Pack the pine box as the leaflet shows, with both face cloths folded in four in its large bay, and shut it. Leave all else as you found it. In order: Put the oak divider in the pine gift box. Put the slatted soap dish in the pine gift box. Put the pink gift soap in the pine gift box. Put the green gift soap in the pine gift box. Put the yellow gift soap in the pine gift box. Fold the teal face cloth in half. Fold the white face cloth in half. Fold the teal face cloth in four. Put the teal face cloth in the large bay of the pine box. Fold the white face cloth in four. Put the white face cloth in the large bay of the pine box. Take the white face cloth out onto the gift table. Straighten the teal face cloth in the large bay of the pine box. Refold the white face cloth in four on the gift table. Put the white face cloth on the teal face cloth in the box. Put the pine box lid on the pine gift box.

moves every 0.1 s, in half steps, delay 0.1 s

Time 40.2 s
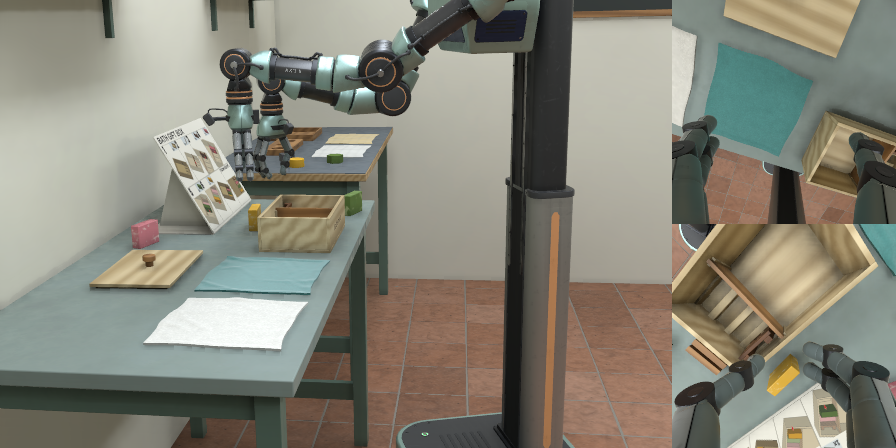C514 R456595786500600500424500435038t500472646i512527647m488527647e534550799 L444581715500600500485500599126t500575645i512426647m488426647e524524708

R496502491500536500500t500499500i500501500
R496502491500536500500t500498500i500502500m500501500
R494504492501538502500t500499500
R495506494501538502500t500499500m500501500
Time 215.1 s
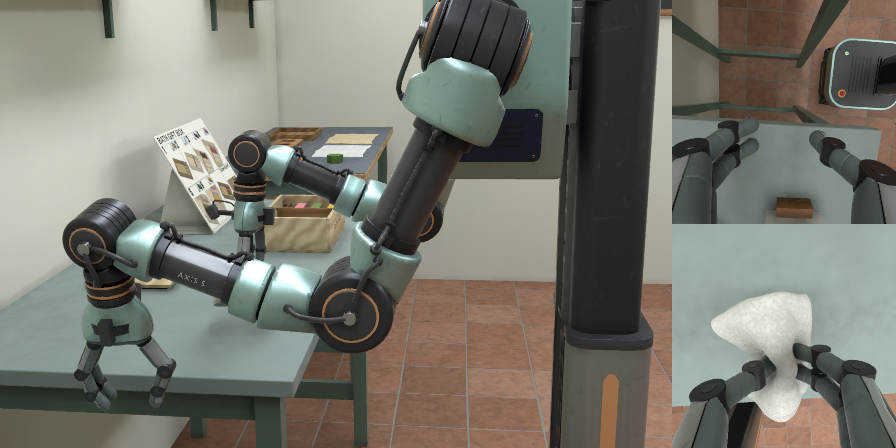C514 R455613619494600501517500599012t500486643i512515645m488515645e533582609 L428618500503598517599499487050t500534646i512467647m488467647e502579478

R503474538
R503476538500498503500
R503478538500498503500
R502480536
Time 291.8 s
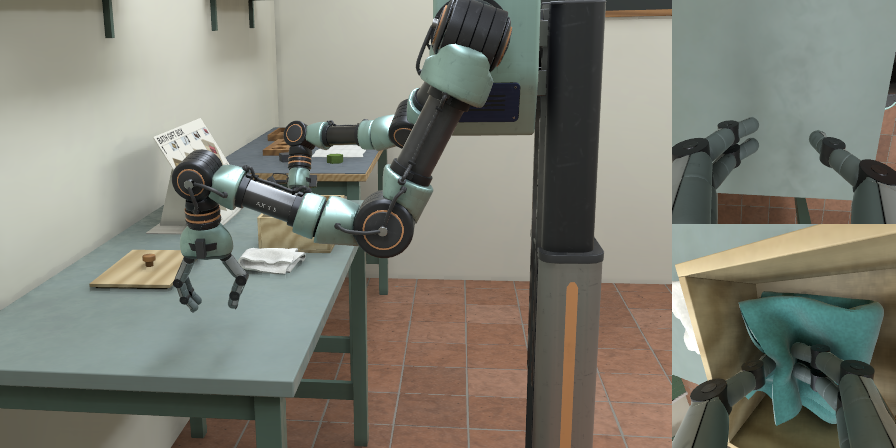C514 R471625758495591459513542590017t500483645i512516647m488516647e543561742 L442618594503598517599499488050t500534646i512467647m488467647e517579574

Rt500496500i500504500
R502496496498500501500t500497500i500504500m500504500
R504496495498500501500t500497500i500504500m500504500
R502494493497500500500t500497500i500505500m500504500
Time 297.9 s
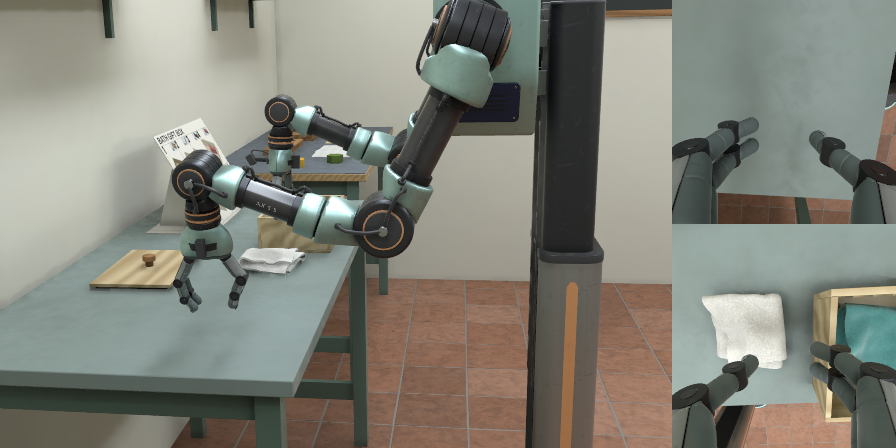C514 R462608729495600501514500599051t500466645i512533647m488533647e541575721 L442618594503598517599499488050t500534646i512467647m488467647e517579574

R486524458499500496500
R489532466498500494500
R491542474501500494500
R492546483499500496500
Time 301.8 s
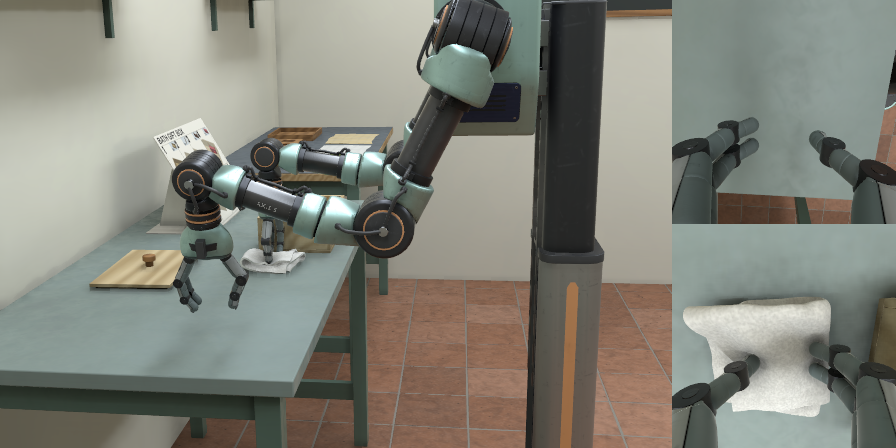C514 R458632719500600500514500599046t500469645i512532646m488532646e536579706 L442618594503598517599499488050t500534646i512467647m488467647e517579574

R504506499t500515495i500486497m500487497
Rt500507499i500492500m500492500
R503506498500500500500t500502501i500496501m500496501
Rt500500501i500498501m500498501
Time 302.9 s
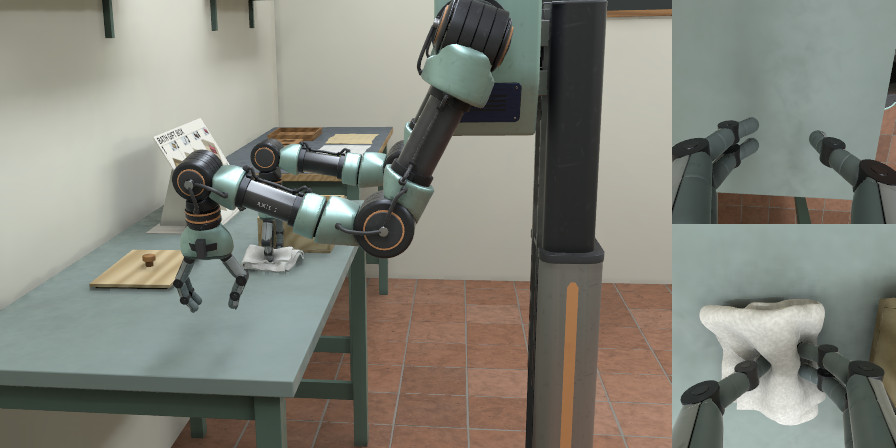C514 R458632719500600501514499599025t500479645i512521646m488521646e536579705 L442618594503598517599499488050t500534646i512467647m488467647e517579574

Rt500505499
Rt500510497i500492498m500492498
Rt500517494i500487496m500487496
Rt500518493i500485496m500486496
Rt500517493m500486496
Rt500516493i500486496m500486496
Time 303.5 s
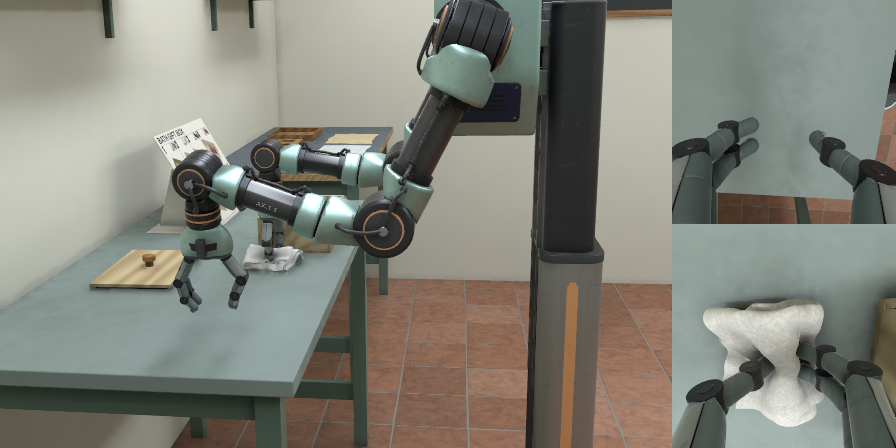C514 R458632719500600501514499599017t500484644i512518645m488518645e536579705 L442618594503598517599499488050t500534646i512467647m488467647e517579574

hold
Rt500517493
Ri500486496
R503508498
Rm500486496
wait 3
Rt500517492
hold
Ri500485495
hold
hold
R504498499
R504488499
R504478499499500498500
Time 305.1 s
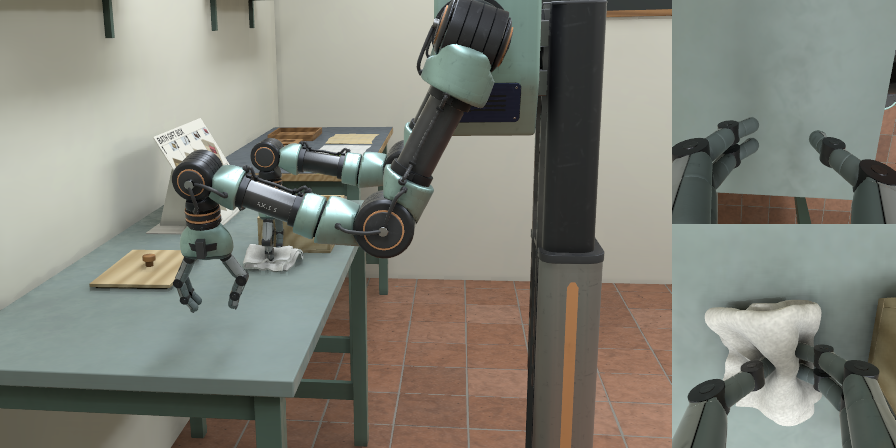C514 R458632719500600501514499599016t500485644i512517645m488517645e536579705 L442618594503598517599499488050t500534646i512467647m488467647e517579574

R504468499m500486495
R503462500t500518492
R503462500
R502464499498500501500
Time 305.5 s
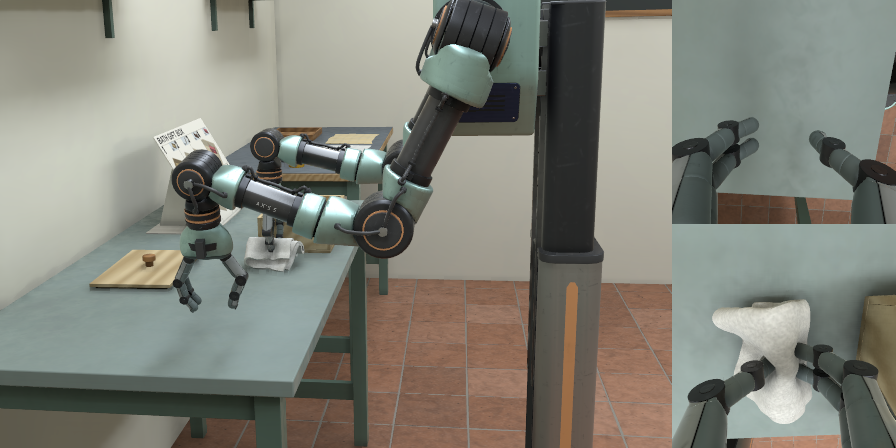C514 R458625719500600500514500599015t500485644i512517645m488517645e536579706 L442617594503598517599499488050t500534646i512467647m488467647e517579574

R502464499
R504464502497500502500
R504464505
R505464506498498504500
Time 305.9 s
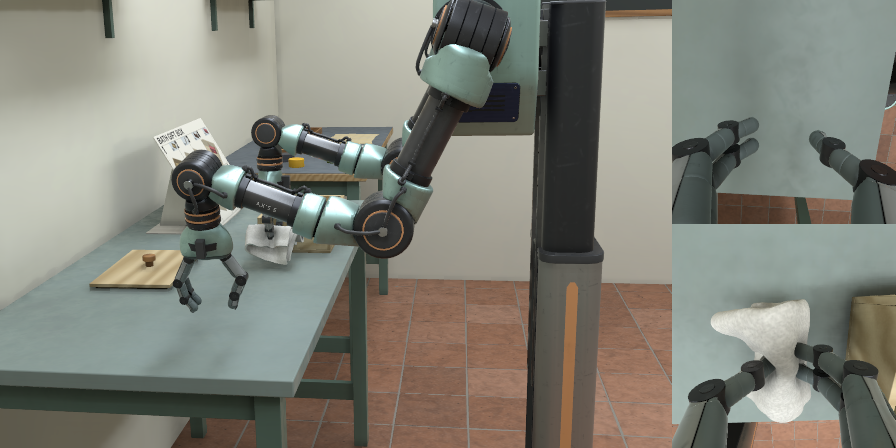C514 R459618720499600499514501599015t500485644i512517645m488517645e536578708 L442618594503598517599499488050t500534646i512467647m488467647e517579574

R505464506498498507500
R506464505496500505500
R505464504496500505500
R505464506498500507500
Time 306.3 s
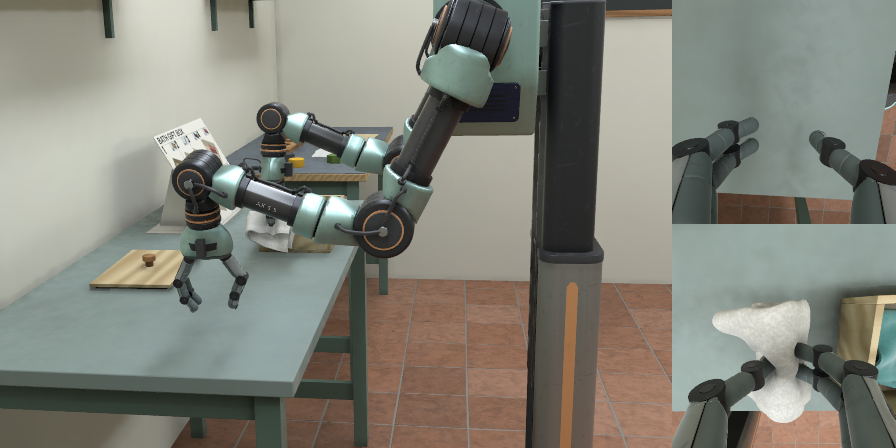C514 R459610721495600497513503599015t500485644i512517645m488517645e537577712 L442617594503598517599499488050t500534646i512467647m488467647e517579574

R508464507498500507500
R510464510496500508500
R511466512497500510500
R510466513497500510500
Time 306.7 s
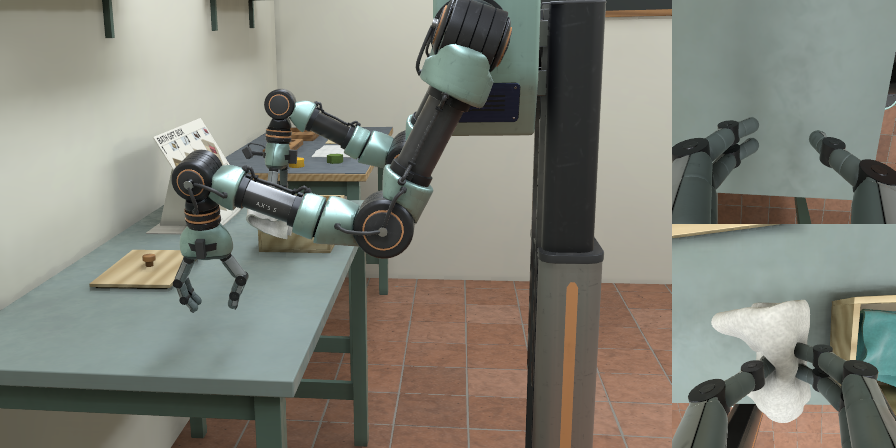C514 R461603723489599495513506599015t500485644i512516645m488516645e539576718 L442618594503598517599499488050t500534646i512467647m488467647e517579574

R510470513497500510500
R510476510498498507500
R509484506498498504500
R504490502498500504500
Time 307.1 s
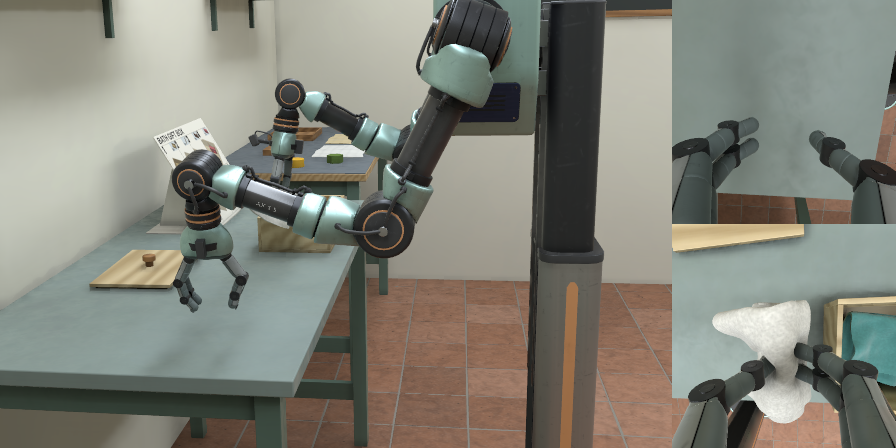C514 R462597725484598494512508599015t500484644i512516645m488516645e544573726 L442618594503598517599499488050t500534646i512467647m488467647e517579574

hold
hold
hold
hold
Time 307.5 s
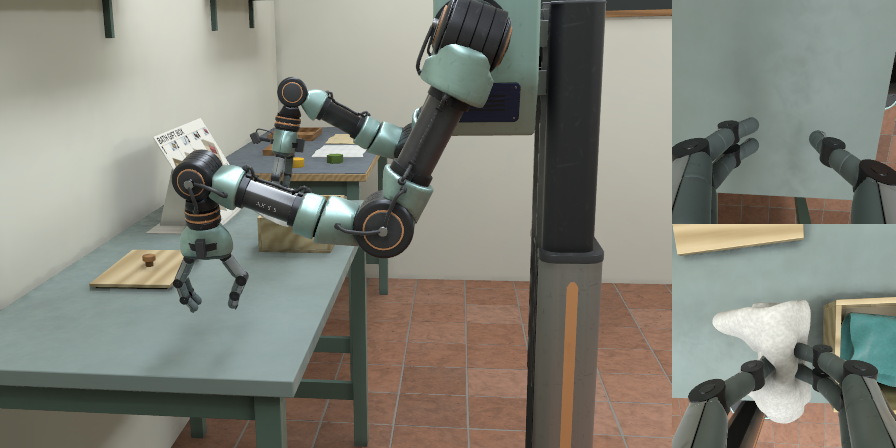C514 R462597726482598493512509599015t500484644i512516645m488516645e545573727 L442618594503598517599499488050t500534646i512467647m488467647e517579574

hold
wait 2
L501498502503494498500
L502496503507486492500
L502494506512480489500
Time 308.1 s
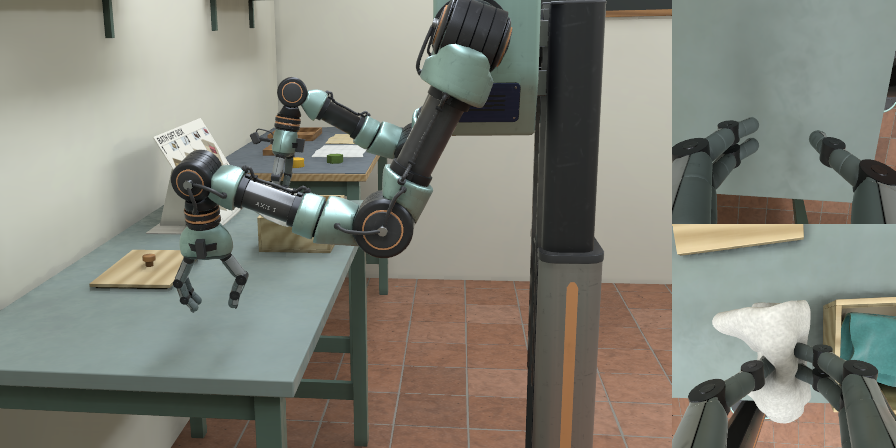C514 R462597726482598493512509599015t500484644i512516645m488516645e545573727 L442617595504598519600498491050t500534646i512467647m488467647e517579574

L500494507513476485500
L500494507513472485500
L499492508515472486500
L499494508515472486500
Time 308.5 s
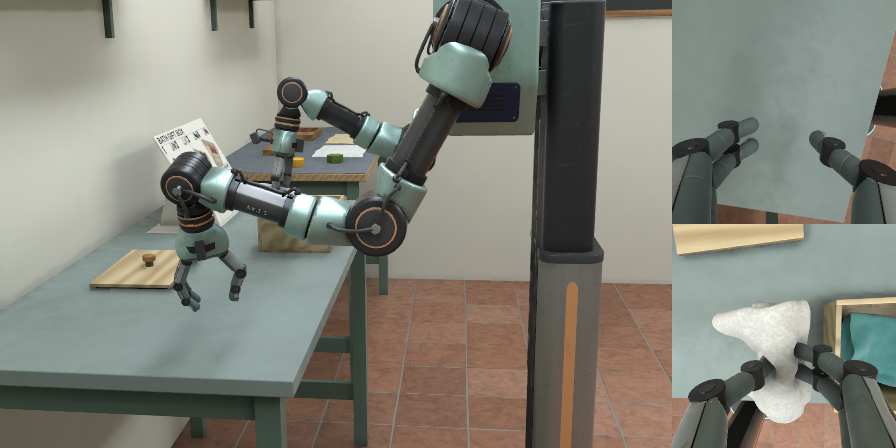C514 R462597726482598493512509599015t500484644i512516645m488516645e545573727 L442616597510595530599487509050t500534646i512467647m488467647e514578571

L500494507513474485500
L500496507515472483500
L499494508516472485500
L502494509515474486500
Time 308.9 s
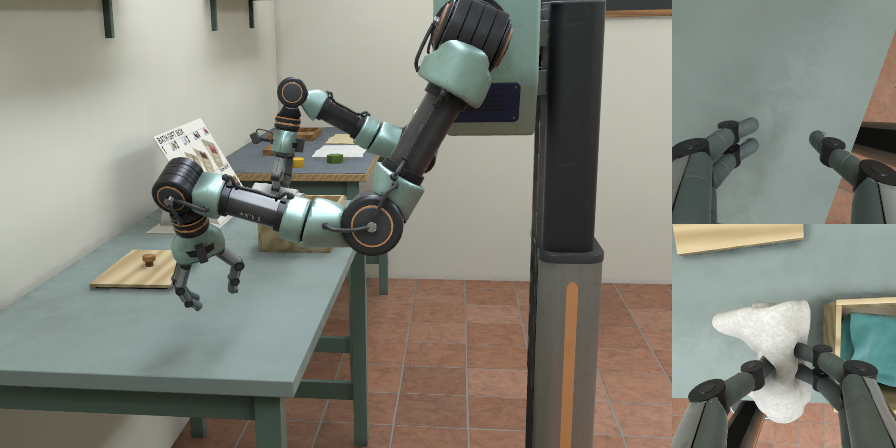C514 R462597726482598493512509599015t500484644i512516645m488516645e545573727 L441615599513590542593474527050t500534646i512467647m488467647e512577567

L503494508513472485500
L503494508513472485500
L503492508515474486500
L502494509515474486500
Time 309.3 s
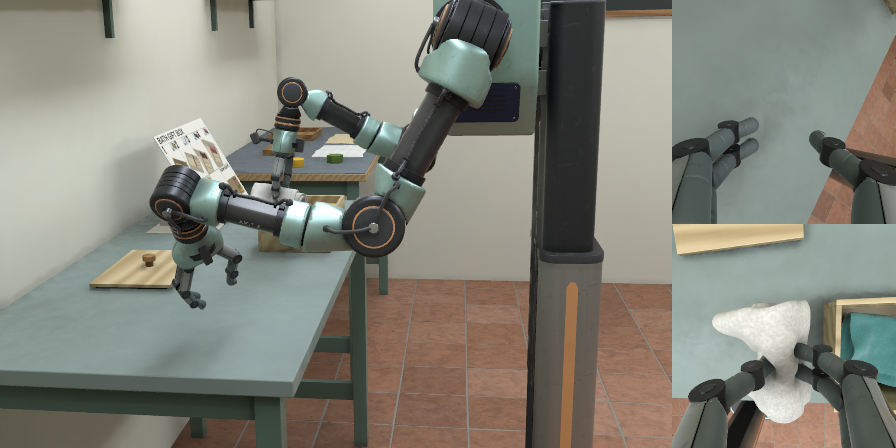C514 R462597726482598493512509599015t500484644i512516645m488516645e545573727 L441614602513583554582460542050t500534646i512467647m488467647e512577563

L503494510515472483500
L503494510515472483500
L503494508515472486500
L503494508515472486500
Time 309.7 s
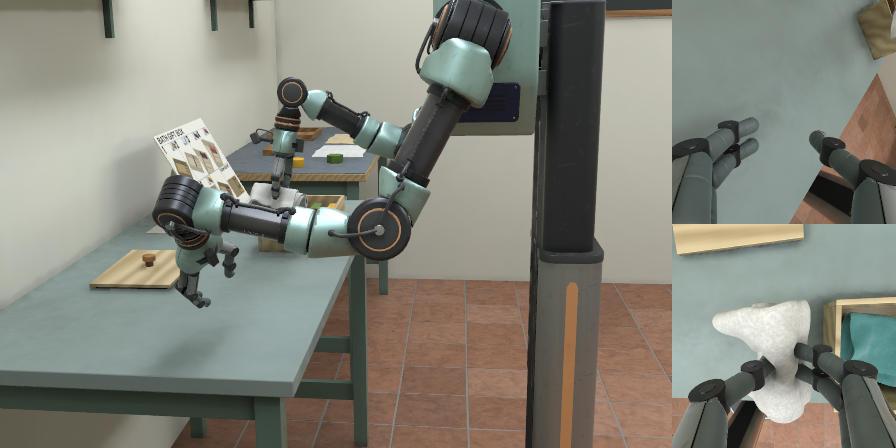C514 R462597726482598493512509599015t500484644i512516645m488516645e545573727 L441613604510575565566446552050t500534646i512467647m488467647e514577560

L503494508515472486500
L502494509515472486500
L503494508513474485500
L504494509513474485500
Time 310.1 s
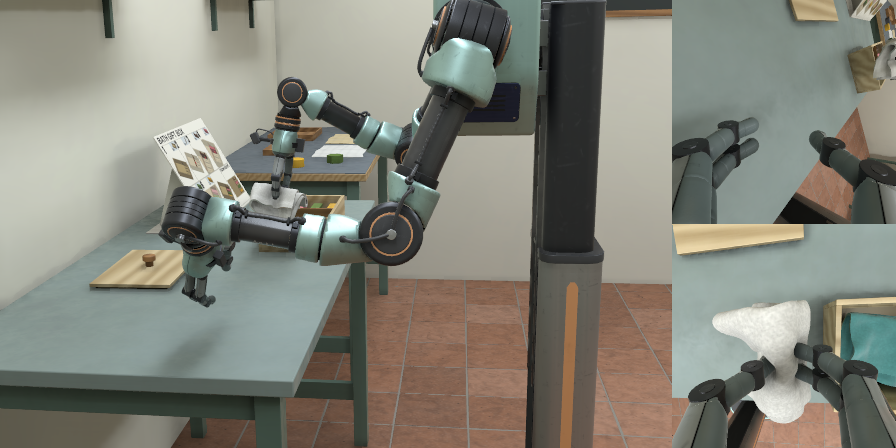C514 R462597726482598493512509599015t500484644i512516645m488516645e545573727 L441612607503567574548434558050t500534646i512467647m488467647e518579556

L504494509515474486500
L503496508512478489500
L502496503507486492500
L501498502505494496500
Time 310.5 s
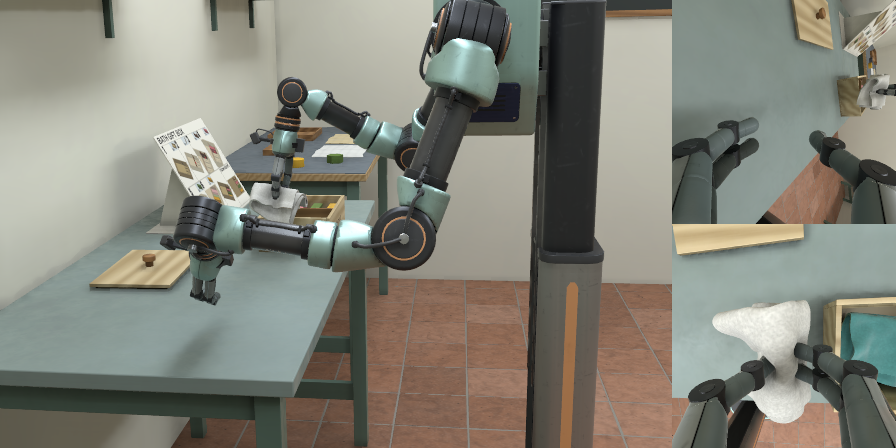C514 R462597726482598493512509599015t500484644i512516645m488516645e545573727 L442611609496561579531425559050t500534646i512467647m488467647e523580554

hold
hold
hold
R503498500
R506498505
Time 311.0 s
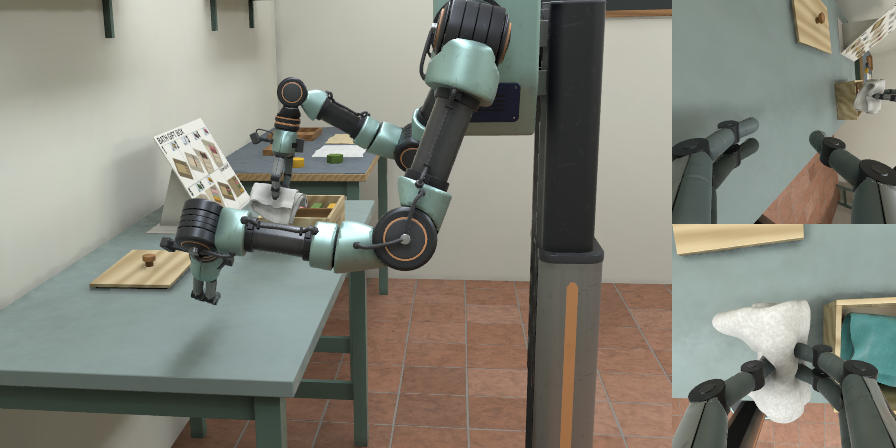C514 R462597726482598493512509599015t500484644i512516645m488516645e545573727 L441611609496559580529424558050t500534646i512467647m488467647e523580554

R509500508
R510500510497500500500
R510500510
R508500511
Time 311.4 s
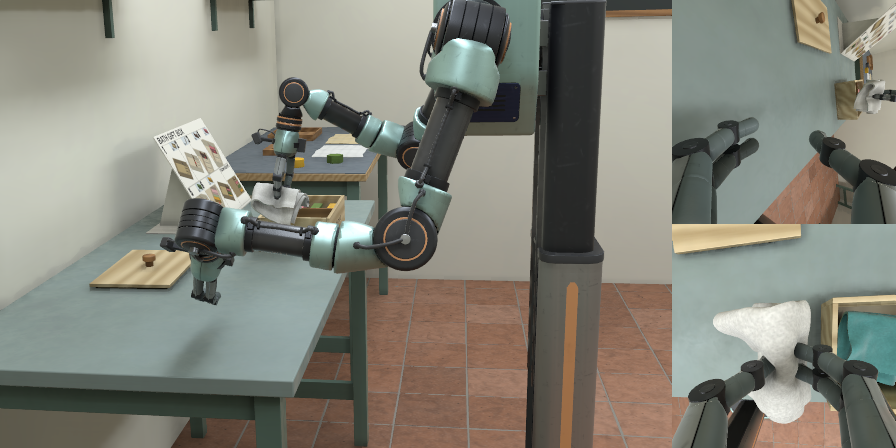C514 R463597727482598493512510599015t500484644i512516645m488516645e546572730 L441611609496559580529424558050t500534646i512467647m488467647e523580554

R507500510
R506500508497498500500
R506500508
R507500510
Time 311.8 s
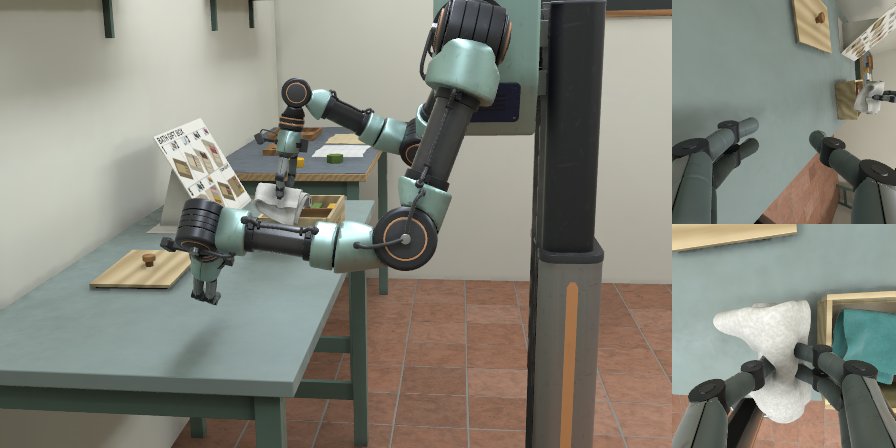C514 R465597729483598492512511599015t500484644i512516645m488516645e548570733 L441611609496559580529424558050t500534646i512467647m488467647e523580554

R507500510499500498500
R507500510
R504500509497500500500
R506502508
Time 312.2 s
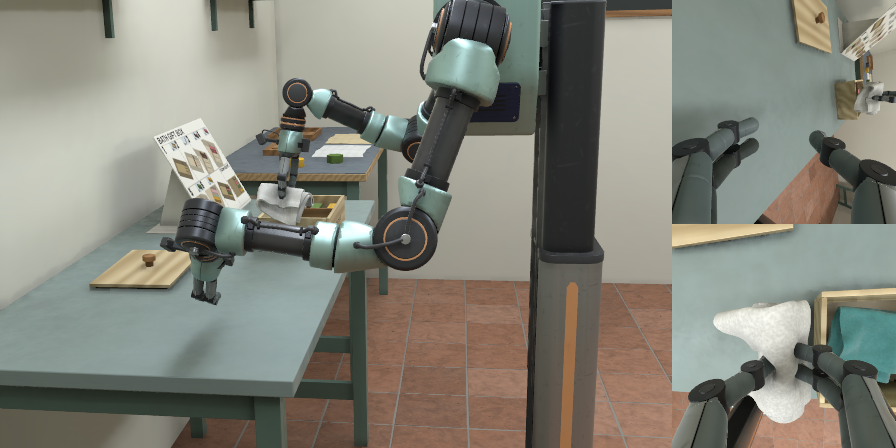C514 R466598732484598491512511599015t500484644i512516645m488516645e549569735 L441611609496559580529424558050t500534646i512467647m488467647e523580554

R506502508
R506502508497500500500
R506500508
R504500509
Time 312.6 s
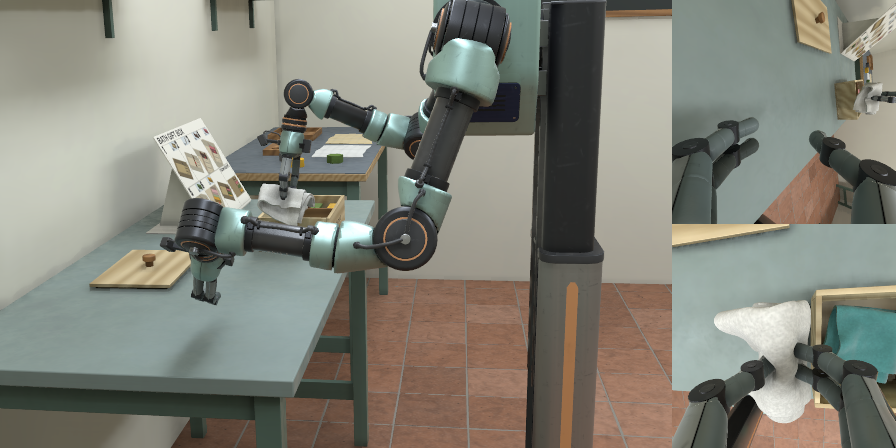C514 R466599734484598489512513598015t500484644i512516645m488516645e551567737 L441611609496559580529424558050t500534646i512467647m488467647e523580554

R506502511497500500500
R507502510
R506500508497498500500
R504500509
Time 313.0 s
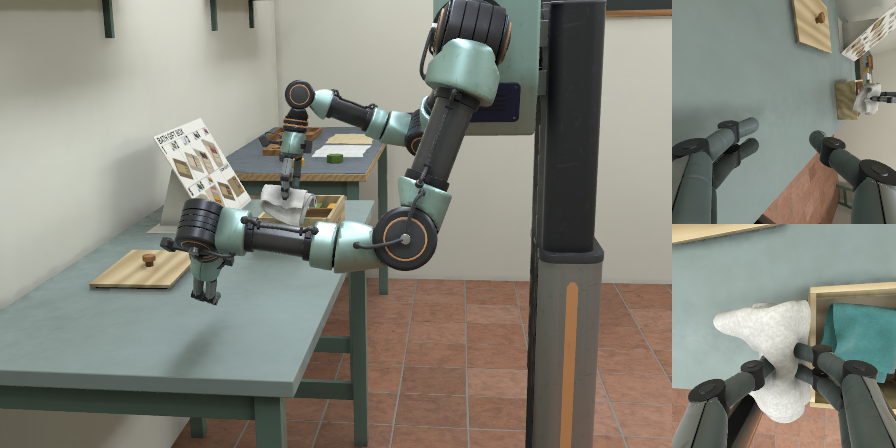C514 R467600736485598487512514598015t500484644i512516645m488516645e552566740 L441611609496559580529424558050t500534646i512467647m488467647e523580554

R506500511497500500500
R507502510
R506502508497500500500
R504502509
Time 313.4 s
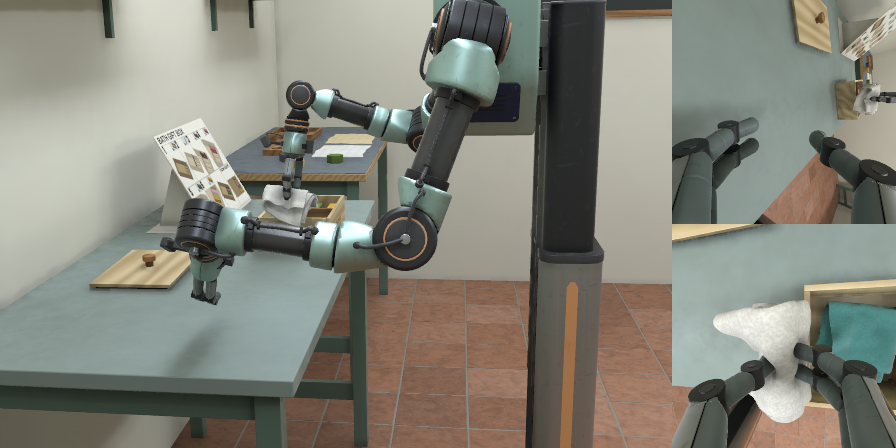C514 R468600738485598486512516598015t500484644i512516645m488516645e553564742 L441611609496559580529424558050t500534646i512467647m488467647e523580554

R504502509499500498500
R504504509496500498500
R504504509
R506504511
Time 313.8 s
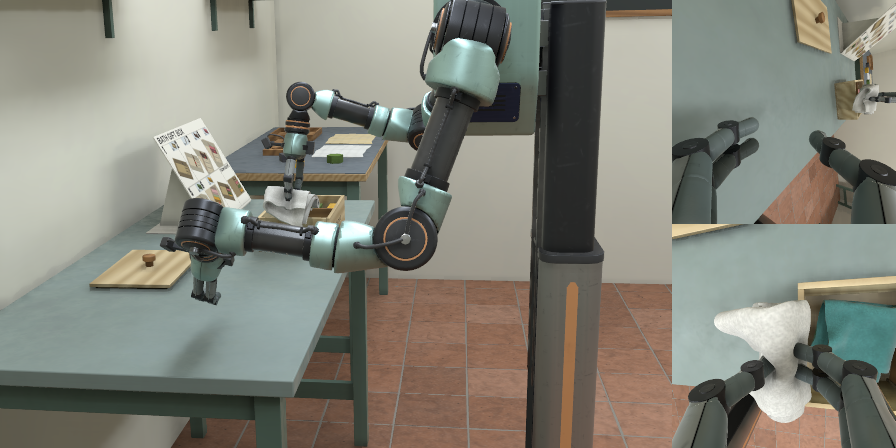C514 R469601740486598484512518598015t500484644i512516645m488516645e554563743 L441611609496559580529424558050t500534646i512467647m488467647e523580554

R506504511499500498500
R504504509
R503504508497498500500
R503504508 L502498499
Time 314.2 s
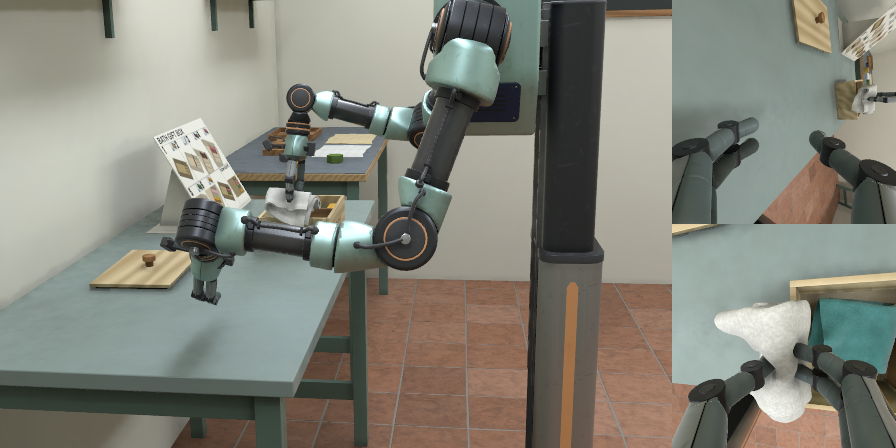C514 R469603743487598483512518598015t500484644i512516645m488516645e554562744 L441611609496559580529424558050t500534646i512467647m488467647e523580554

R503504508499500498500
R505504506
R505504506497500500500
R503504508
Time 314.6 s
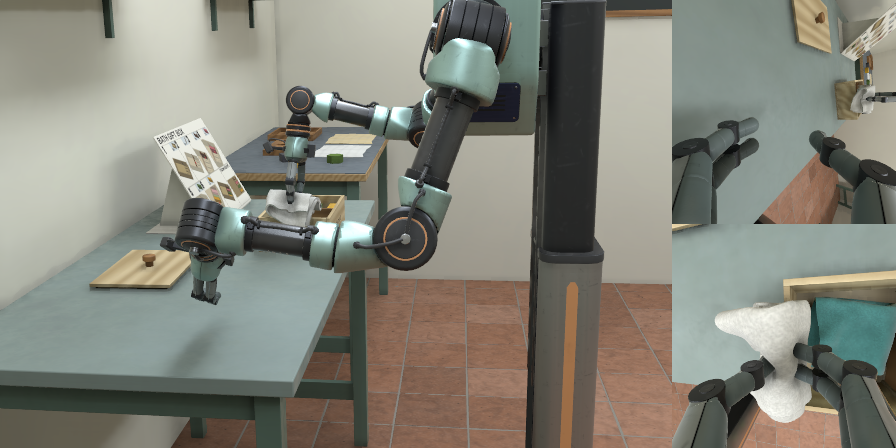C514 R470604745488598482512519597015t500484644i512516645m488516645e554562744 L441611609496559580529424558050t500534646i512467647m488467647e523580554

R503504508499500498500
R505504506
R504506505
R504508505499500498500
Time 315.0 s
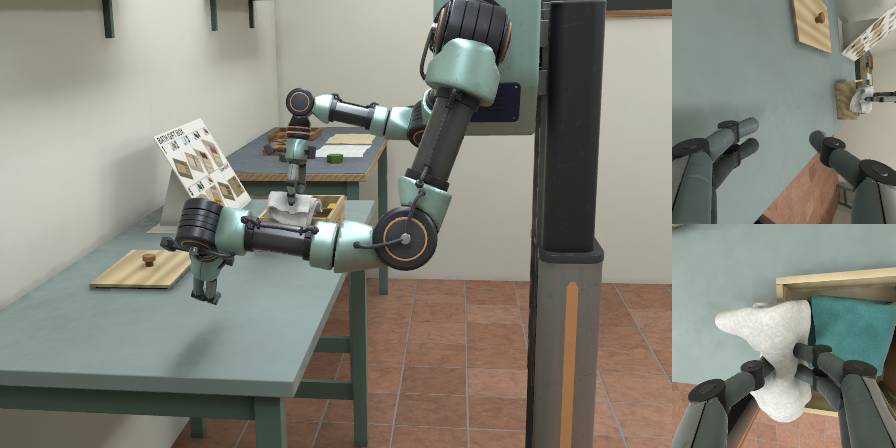C514 R470606747489598481512520597015t500484644i512516645m488516645e554562745 L441611609496559580529424558050t500534646i512467647m488467647e523580554

R504506505
R504506505
R505506506
R504506505499500498500
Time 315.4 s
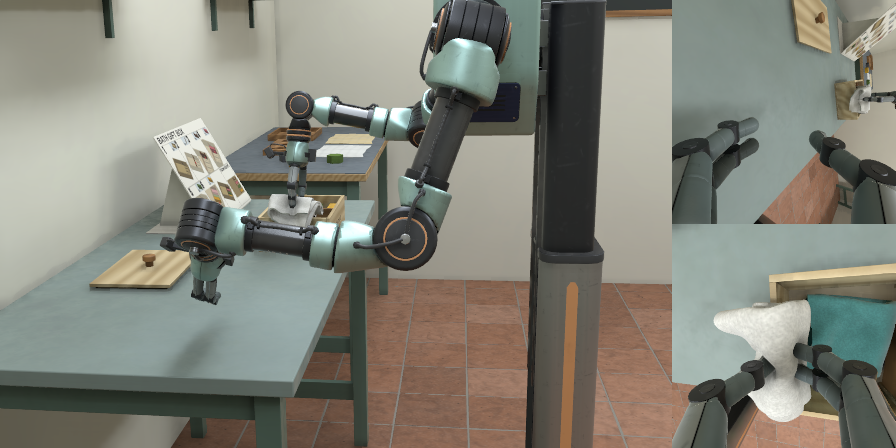C514 R470608748490598480512521597015t500484644i512516645m488516645e554562745 L441611609496559580529424558050t500534646i512467647m488467647e523580554

R504506505
R502508503
R504508505502500499500
R504508505500500497500
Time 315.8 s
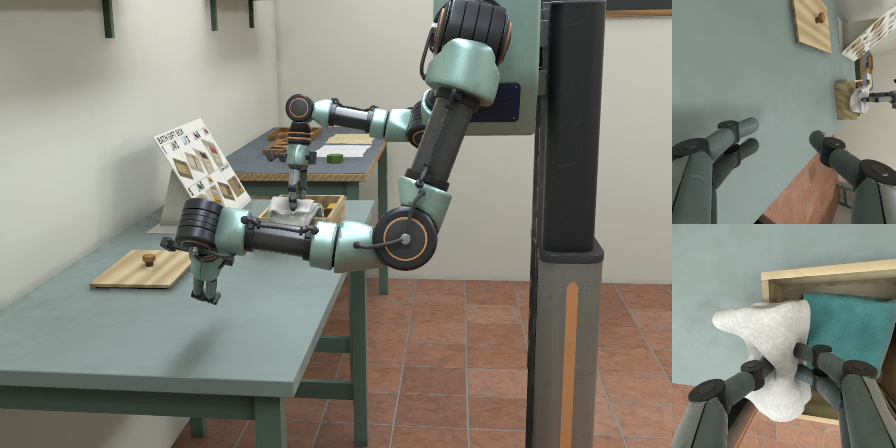C514 R471610749491598480512521597015t500484644i512516645m488516645e553562744 L441611609496559580529424558050t500534646i512467647m488467647e523580554

R502506503
R502506503
R504508505502500499500
R504510505500500497500
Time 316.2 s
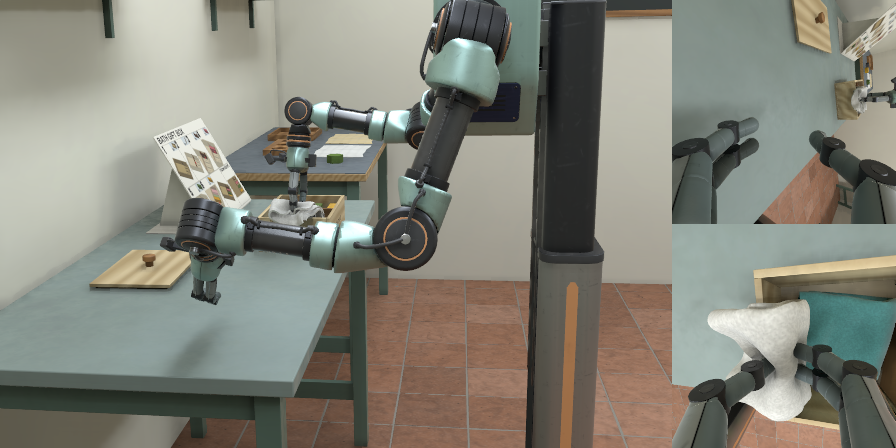C514 R471612750492598480512521597014t500484644i512516645m488516645e553562744 L441611609496559580529424558050t500534646i512467647m488467647e523580554

R502510503
R502508503
hold
hold
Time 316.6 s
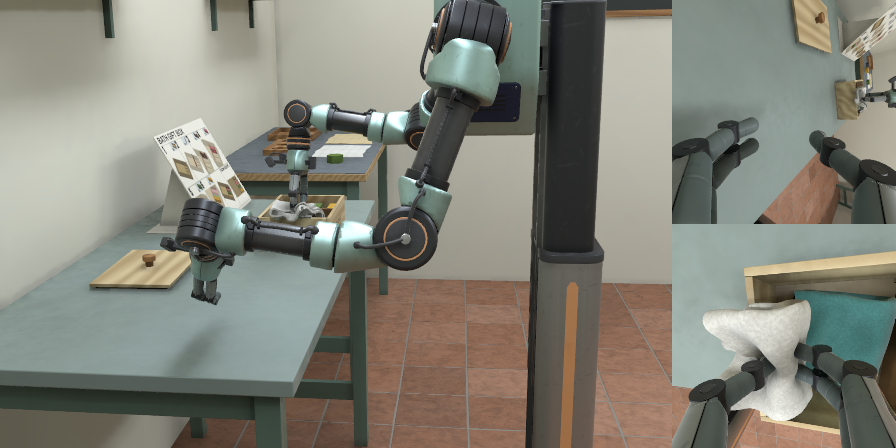C514 R471613752494598480513521597014t500485644i512516645m488516645e552563743 L441611609496559580529424558050t500534646i512467647m488467647e523580554

hold
R502500496
hold
R503502500502500499500
R504504505503500498500
R503504508506500498500
